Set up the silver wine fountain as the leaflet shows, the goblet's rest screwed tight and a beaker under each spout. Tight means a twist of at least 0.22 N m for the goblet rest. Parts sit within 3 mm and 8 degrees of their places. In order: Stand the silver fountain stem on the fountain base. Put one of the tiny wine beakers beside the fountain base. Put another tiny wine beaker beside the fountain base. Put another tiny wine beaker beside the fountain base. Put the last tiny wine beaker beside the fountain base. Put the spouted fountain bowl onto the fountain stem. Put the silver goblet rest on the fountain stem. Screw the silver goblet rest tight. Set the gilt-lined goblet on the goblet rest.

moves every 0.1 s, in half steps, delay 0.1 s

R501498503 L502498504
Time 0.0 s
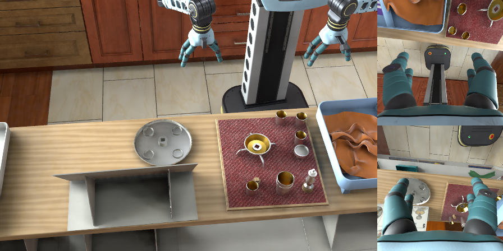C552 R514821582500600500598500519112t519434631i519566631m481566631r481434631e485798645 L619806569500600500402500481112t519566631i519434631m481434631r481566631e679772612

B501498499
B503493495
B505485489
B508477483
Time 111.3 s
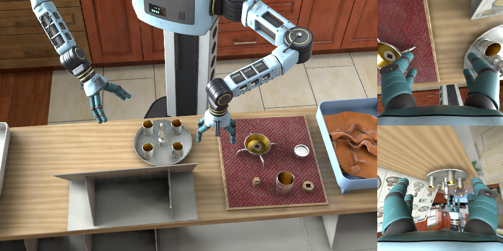C552 R437854553559571460556500583112t519434631i519566631m481566631r481434631e373773631 L529856524499600500400499507100t519558631i519442631m481442631r481558631e591788564

L579500505501536498500
L579500505501534498500
L577502504499534497500
L577502504498534499500
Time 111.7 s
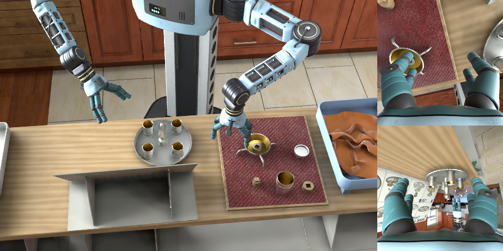C552 R437854553559571460556500583112t519434631i519566631m481566631r481434631e373773631 L542856524500600501404499527100t519558631i519442631m481442631r481558631e599788572

L577502504500536500500
L577500504500536500500
L574502505501532498500
L558506505499524497500
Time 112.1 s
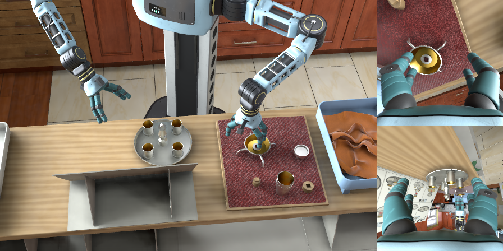C552 R437854553559571460556500583112t519434631i519566631m481566631r481434631e373773631 L554857525499600500411499546100t519558631i519442631m481442631r481558631e604789580

L540510503
L527514502
L521514501500500500500
L520514502
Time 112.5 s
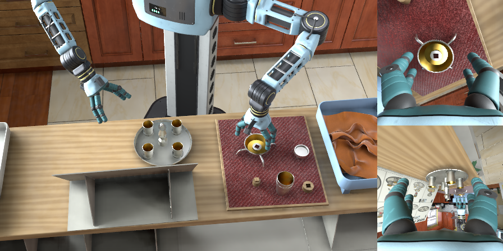C552 R437854553559571460556500583112t519434631i519566631m481566631r481434631e373773631 L561859525500600500415500553100t519558631i519442631m481442631r481558631e607789585

L520514502
hold
hold
hold
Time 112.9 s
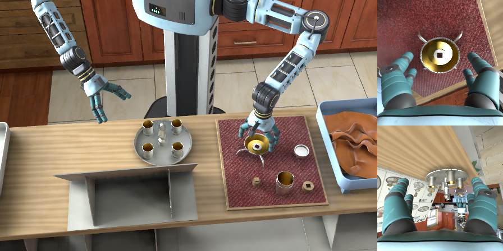C552 R437854553559571460556500583112t519434631i519566631m481566631r481434631e373773631 L564861525500600500415500552100t519558631i519442631m481442631r481558631e607789586

L501500503
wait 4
L496498502
hold
hold
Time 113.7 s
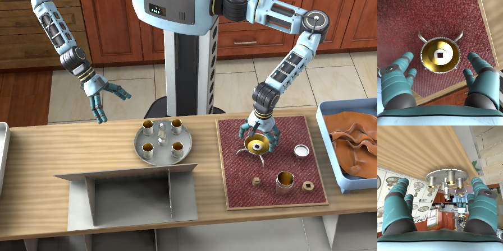C552 R437854553559571460556500583112t519434631i519566631m481566631r481434631e373773631 L564861525500600500415500552100t519558631i519442631m481442631r481558631e607789586

hold
hold
L501508503t500497501i500503501m500504501r500497501
L501518503t500493502i500509502m500510502r500491502
L501526503t500498501i500502501m500503501r500498501
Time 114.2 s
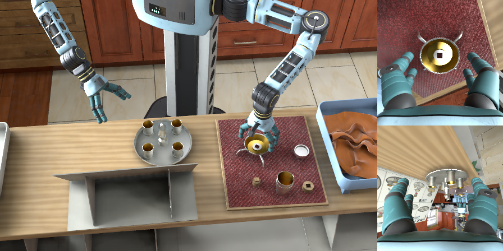C552 R437854553559571460556500583112t519434631i519566631m481566631r481434631e373773631 L564862525500600500415500552098t519557631i519443632m481443631r481557632e607789586

L499528502t500496501i500506501m500506501r500494501
L499528502t500503499i500496499m500497499r500504499
L500526500t500499500i500502500m500503500r500498500
Lt500495500i500508500m500508500r500493500
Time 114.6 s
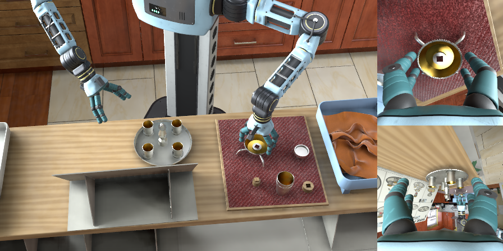C552 R437854553559571460556500583112t519434631i519566631m481566631r481434631e373773631 L564866525500600501415500552092t519554632i519447632m481448632r481553632e607789585

L501508503t500491501i500513501m500513501r500487501
Lt500503499i500496499m500496499r500504499
Lt500505498i500492498m500491498r500507498
Lt500507499i500490498m500489498r500509498
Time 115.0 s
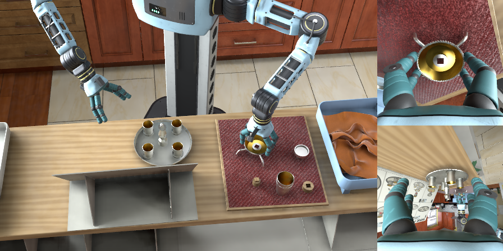C552 R437854553559571460556500583112t519434631i519566631m481566631r481434631e373773631 L564868525500600500415500552085t519551632i519451632m481452632r481550632e607790584

Lt500502500i500496499m500495499r500504499
Lt500495500i500504500m500505500r500496500
Lt500495500i500505500m500506500r500495500
Lt500496500i500505500r500495500
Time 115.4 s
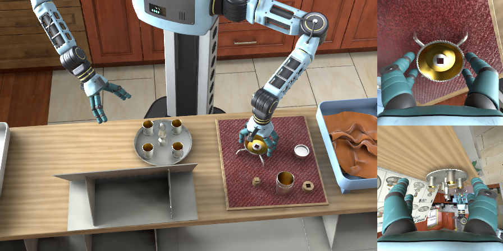C552 R437854553559571460556500583112t519434631i519566631m481566631r481434631e373773631 L564868525500600500415500552093t519554631i519445631m481445631r481555631e607790584

Lt500495500i500505500m500505500r500495500
Li500505500m500506500r500495500
Lt500495500i500505500m500506500r500495500
Lt500501500i500501500m500506500r500495500
Lt500498500i500504500m500504500r500497500
Lt500492500i500512500m500512500r500489500
Lt500486500i500520500m500520500r500481500
L499498502t500485500i500522499m500523499r500477499
Lr500478499
hold
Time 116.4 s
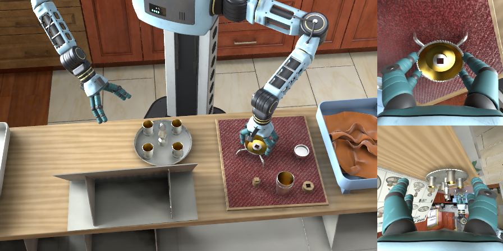C552 R437854553559571460556500583112t519434631i519566631m481566631r481434631e373773631 L564868525500600500415500552077t519546631i519454631m481455631r481546631e607790584

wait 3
L499488502
L499478502
L499470502
L501468503
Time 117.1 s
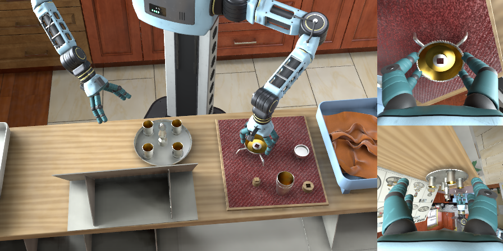C552 R437854553559571460556500583112t519434631i519566631m481566631r481434631e373773631 L564867525500600500415500552077t519546631i519454631m481455631r481546631e607789584

L501466503
L501468503
L499476502
hold
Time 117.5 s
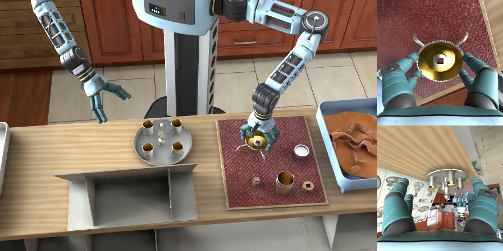C552 R437854553559571460556500583112t519434631i519566631m481566631r481434631e373773631 L564862525500600500415500552077t519546631i519454631m481455631r481546631e607789586

hold
hold
hold
L485480502500496500500
L468460502500492500500
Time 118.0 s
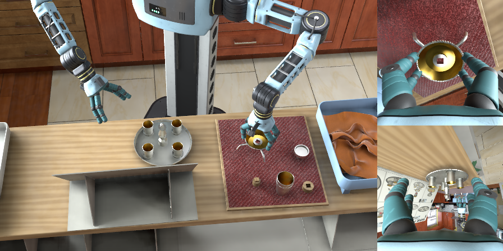C552 R437854553559571460556500583112t519434631i519566631m481566631r481434631e373773631 L564861525500600500415500552077t519546631i519454631m481455631r481546631e607789586

L456444504500488500500
L449442504500486500500
L435450507500482500500
L419458510500480500500
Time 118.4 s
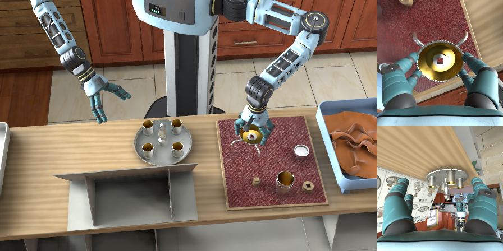C552 R437854553559571460556500583112t519434631i519566631m481566631r481434631e373773631 L557853525500600500411500547077t519546631i519454631m481455631r481546631e606788584

Re499502502 L408464513500478500500e470490449
L402468516500476500500e463486445
L400468515500476500500
L401468517500476500500
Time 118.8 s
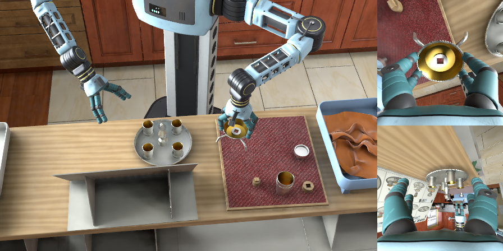C552 R437854553559571460556500583112t519434631i519566631m481566631r481434631e373773631 L542847527500600500406500535076t519546631i519454631m481455631r481546631e602787576

L399468516499478502500
L398468518499478502500
L398468518499478502500
L399468516500476500500
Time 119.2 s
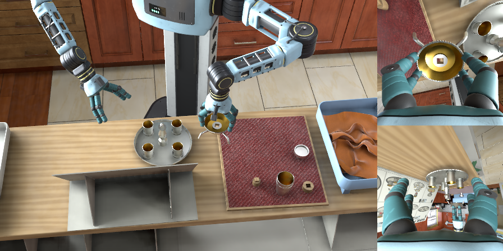C552 R437854553559571460556500583112t519434631i519566631m481566631r481434631e373773631 L526842529500600500402500522076t519546631i519454631m481455631r481546631e594785567

L399468516500476500500e425476446
Re502500497 L400470515499478502500
L407478514499482502500
L416488512499486502500
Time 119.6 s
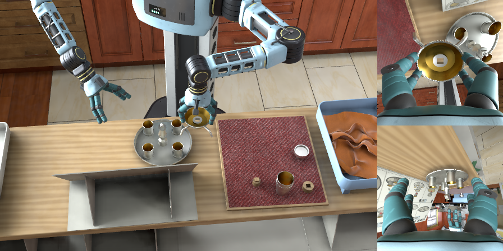C552 R437854553559571460556500583112t519434631i519566631m481566631r481434631e373773631 L509837531501600500400501509076t519546631i519454631m481455631r481546631e583782557

L422498514501488503500
L424502510499490502500
L426502511499490502500
L426502511500490500500
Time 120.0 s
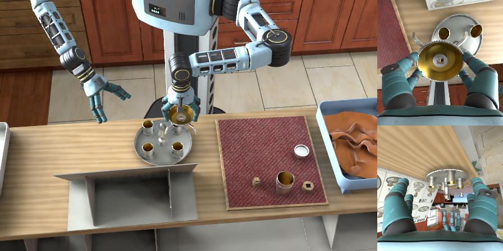C552 R437854553559571460556500583112t519434631i519566631m481566631r481434631e373773631 L496837532500600500400500502076t519546631i519454631m481455631r481546631e571780552

L425502513500490500500
L427502512499490502500
L446506507
L469512505
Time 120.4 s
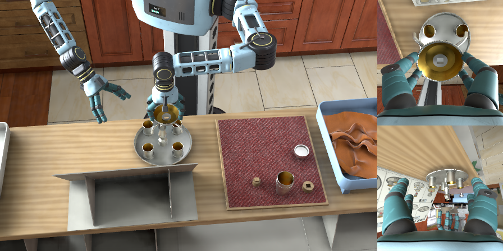C552 R437854553559571460556500583112t519434631i519566631m481566631r481434631e373773631 L484838534501600500400501496076t519546631i519454631m481455631r481546631e560779548

L486516503
L496518502
L499520502
L497518501
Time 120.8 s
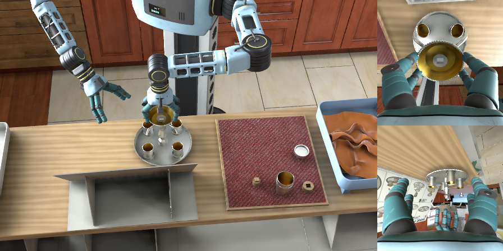C552 R437854553559571460556500583112t519434631i519566631m481566631r481434631e373773631 L481841534500600500400500495076t519546631i519454631m481455631r481546631e556780547

L497512501
L499506502
hold
hold
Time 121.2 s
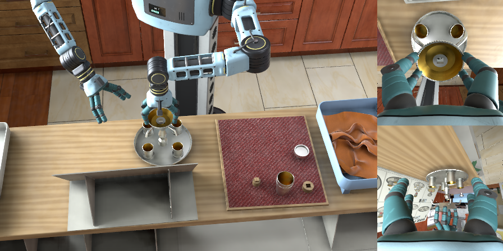C552 R437854553559571460556500583112t519434631i519566631m481566631r481434631e373773631 L480843534500600500400500495076t519546631i519454631m481455631r481546631e555782547

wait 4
L503498502
hold
hold
L502496501
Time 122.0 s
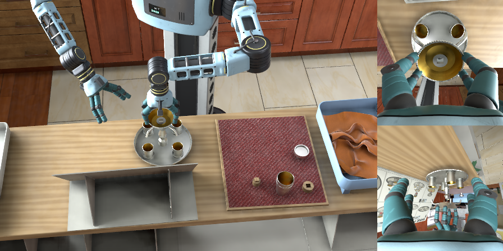C552 R437854553559571460556500583112t519434631i519566631m481566631r481434631e373773631 L480843534500600500400500495076t519546631i519454631m481455631r481546631e556782547

hold
hold
L503502502
L503506502
L505508503
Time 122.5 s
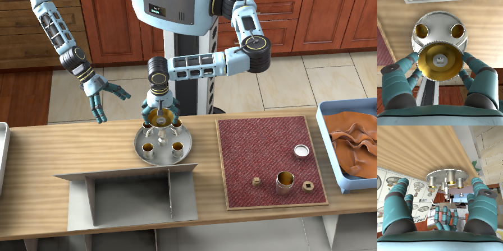C552 R437854553559571460556500583112t519434631i519566631m481566631r481434631e373773631 L480843534500600500400500495076t519546631i519454631m481455631r481546631e556782547

L503508502
L502508501
L502508501
L502508501
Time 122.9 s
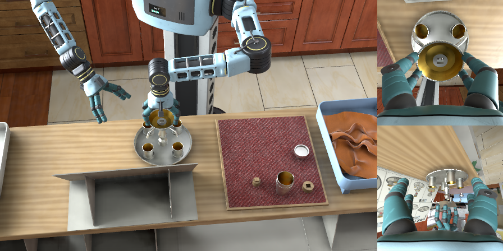C552 R437854553559571460556500583112t519434631i519566631m481566631r481434631e373773631 L481845534500600500400500495076t519546631i519454631m481455631r481546631e556782547

L501508503
hold
hold
hold
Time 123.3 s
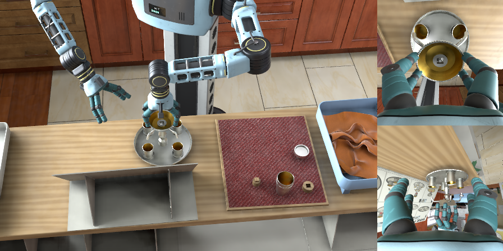C552 R437854553559571460556500583112t519434631i519566631m481566631r481434631e373773631 L481846534500600500400500495076t519546631i519454631m481455631r481546631e556783547

L502498501
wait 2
L502500501
L502502504
hold
L502502504
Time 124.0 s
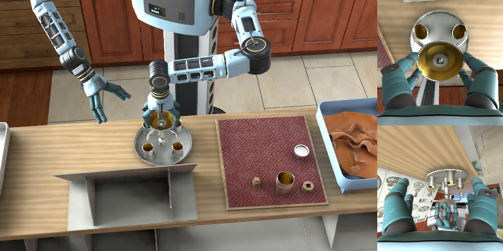C552 R437854553559571460556500583112t519434631i519566631m481566631r481434631e373773631 L481847534500600500400500495076t519546631i519454631m481455631r481546631e556783547

L502502501
L502504501
L502504501
L501504503
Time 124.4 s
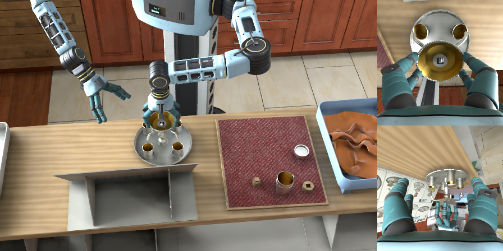C552 R437854553559571460556500583112t519434631i519566631m481566631r481434631e373773631 L481847534500600500400500495076t519546631i519454631m481455631r481546631e556783547

L501504503
hold
L502502501
L502500501
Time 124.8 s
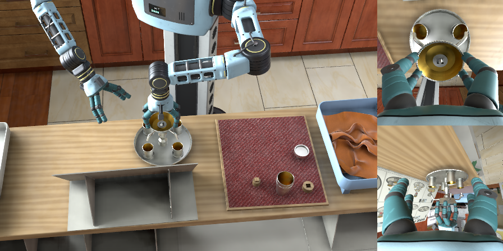C552 R437854553559571460556500583112t519434631i519566631m481566631r481434631e373773631 L481848534500600500400500495076t519546631i519454631m481455631r481546631e556784547

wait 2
L501500503
L501502503
L501504503
L502504501
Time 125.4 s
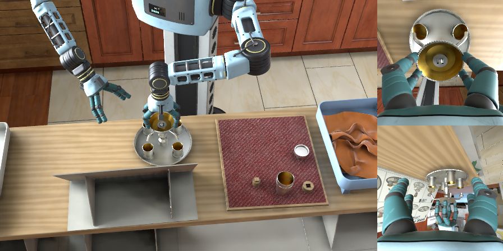C552 R437854553559571460556500583112t519434631i519566631m481566631r481434631e373773631 L481849534500600500400500495076t519546631i519454631m481455631r481546631e556784547

L502504501
L502504501
Lt499486500i501522499m501522499r501479499
Li501522499m501522499r501479499
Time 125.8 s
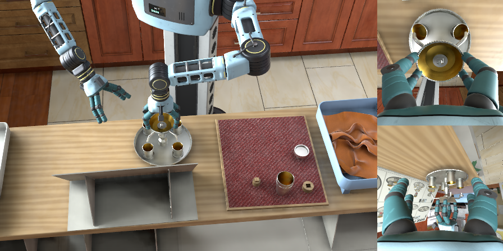C552 R437854553559571460556500583112t519434631i519566631m481566631r481434631e373773631 L481849534500600500400500495076t519546631i519454631m481455631r481546631e556784547

L502502501i501522499m501522499r501479499
Li501521499m501522499r501479499
Li501521499m501522499r501479499
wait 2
Lt500493500i501511500m501511500r501489500
L502500501t500501500i500501500m500501500r500501500
Lt500502500i500498500m500498500r500502500
Lt500504500i500496500m500496500r500504500
Lt500510500i500490500m500489500r500510500
L501498503t500510500i500490500m500488500r500511500
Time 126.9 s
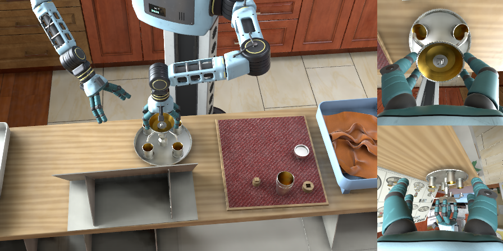C552 R437854553559571460556500583112t519434631i519566631m481566631r481434631e373773631 L481850534500600500400500495083t519550631i519451631m481452631r481549631e556785547

Lt500506500i500493500m500492500r500507500
Lt500501500m500497500r500502500
hold
L502496501
L502488501
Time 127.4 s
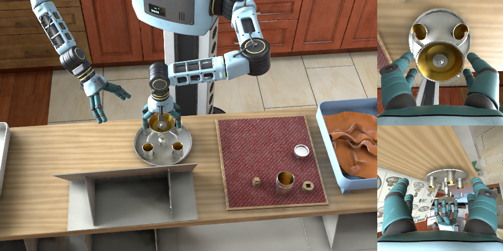C552 R437854553559571460556500583112t519434631i519566631m481566631r481434631e373773631 L481850534500600500400500495099t519557631i519442631m481442631r481557631e556784547

L503476502
L503468502
L502464501
L502464501
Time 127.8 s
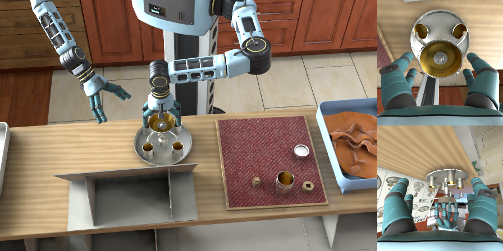C552 R437854553559571460556500583112t519434631i519566631m481566631r481434631e373773631 L481847534500600500400500495099t519557631i519442631m481442631r481557631e556783547

L500466500
L502476501
hold
hold
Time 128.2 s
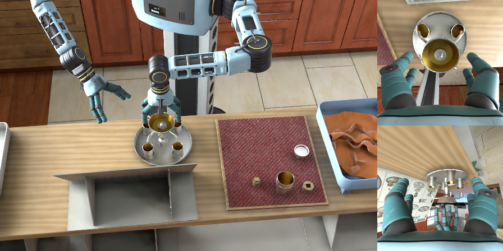C552 R437854553559571460556500583112t519434631i519566631m481566631r481434631e373773631 L481841534500600500400500495099t519557631i519442631m481442631r481557631e556781547

hold
L501498503
hold
L515496502500494500500t500488500i500512500m500512500r500488500
L542492500500484500500
L568486496500476500500t500488500i500512500m500512500r500489500
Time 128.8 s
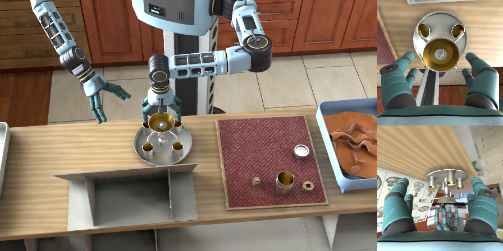C552 R437854553559571460556500583112t519434631i519566631m481566631r481434631e373773631 L482841534500600500400500494088t519551631i519447631m481447631r481552631e557781547

L583484494500470500500t500488500i500511500m500511500r500489500
L594490491500468500500t500489500i500512500m500512500r500489500
L604502486501464498500t500497500i500505500m500504500r500496500
L614512485501462498500t500493499i500512499m500512499r500488499
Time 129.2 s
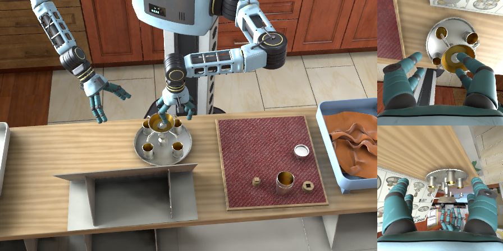C552 R437854553559571460556500583112t519434631i519566631m481566631r481434631e373773631 L495839533499600499403499478060t519537631i519461631m481461631r481539631e568781550

L621518484501460498500t500498500i500502500m500502500r500498500e592508549
L623522485501458498500t500492499i500510499m500510499r500490499
L623520485501458498500t500501500i500499500m500499500r500501500
L623520485501458498500r500501500
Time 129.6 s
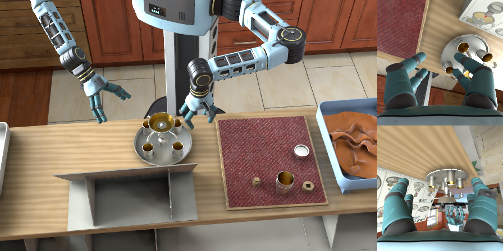C552 R437854553559571460556500583112t519434631i519566631m481566631r481434631e373773631 L515842530499600500410499456048t519532631i519468631m481468631r481533631e584782558

L623522485501458498500
L623522485500458500500
L623524485500458500500
L623522485499458497500
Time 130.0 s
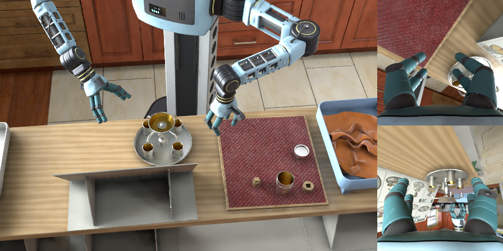C552 R437854553559571460556500583112t519434631i519566631m481566631r481434631e373773631 L535845527499600500423499436054t519535631i519465631m481465631r481535631e597785569

L622522487499458497500
L623520485499458497500
L623520485501460498500
L623520485501460498500
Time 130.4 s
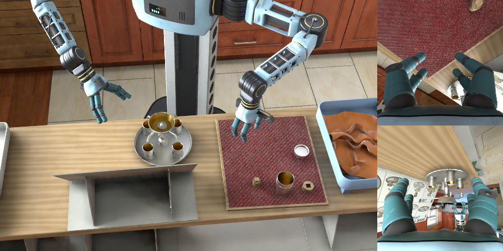C552 R437854553559571460556500583112t519434631i519566631m481566631r481434631e373773631 L555849525499600500441500420054t519535631i519465631m481465631r481535631e605788581

L623520485500460500500
L622522487498458499500
L620522486499458497500
L620522486499458497500e507506523
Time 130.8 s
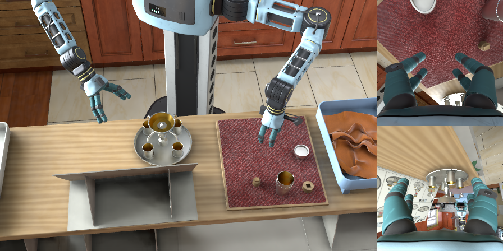C552 R437854553559571460556500583112t519434631i519566631m481566631r481434631e373773631 L575853522499600500461500408054t519535631i519465631m481465631r481535631e609789589

L621520484499458497500e504506516
L604520486498466499500e501508510
L576518490498478499500
L547518496
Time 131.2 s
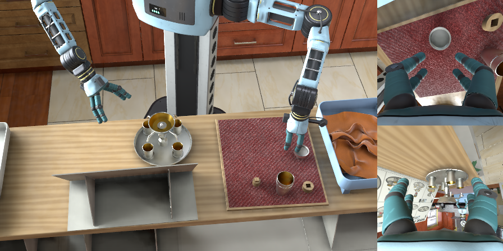C552 R437854553559571460556500583112t519434631i519566631m481566631r481434631e373773631 L594857519499600500482500402054t519535631i519465631m481465631r481535631e610789593

L532516498
L525516497
L524516496
L520512498
